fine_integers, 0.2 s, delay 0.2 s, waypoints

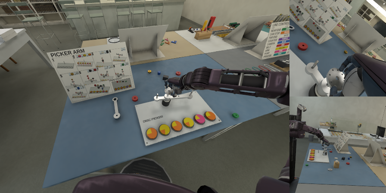R 495 -50 122, 2 10 -99, 82 56 7, 25, tips 13 14 91, 13 66 92, 6 38 53, -8 35 47, -18 35 43. Base. Camera 126 12 512, 62 12 -78, 19 -98 0
49548,-5034,12227,-14463,-27491,-1564,2462,1295,1448,9121,1332,6571,9189,570,3769,5275,-817,3538,4746,-1825,3509,4286,0,0,0

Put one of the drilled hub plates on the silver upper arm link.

49548,-5034,10827,-14467,-27488,-1572,927,1404,3163,8515,1618,4923,8479,571,3774,5272,-827,3478,4779,-1772,3434,4365,9,50,-3
